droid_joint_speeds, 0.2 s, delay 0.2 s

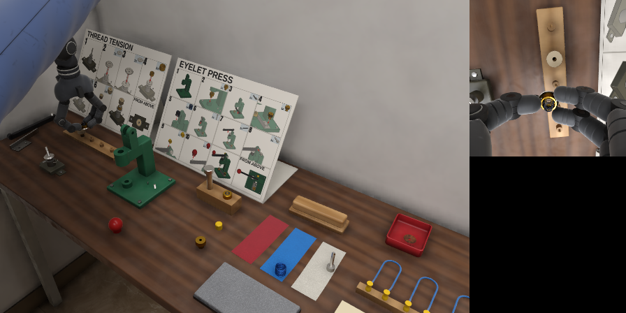R joints 113 -15 -120 86 -56 24 -161, 675 318 75, 2 -1 -100, 99 -12 2, 14, tips 0 -20 159, 15 17 160, -15 17 160. Torso joints 633. Base. Camera 103 -750 763, 63 51 -58, 63 -78 0

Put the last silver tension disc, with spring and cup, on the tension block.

[0.08, 0.03, 0.07, 0.16, -0.01, 0.01, 0.01, 0.93, 0.000, 0.000, 0.000, 0.000, 0.000, 0.000, 0.000, 0.000, 0.000, 0.000, 0.000, 0.000, 0.00]
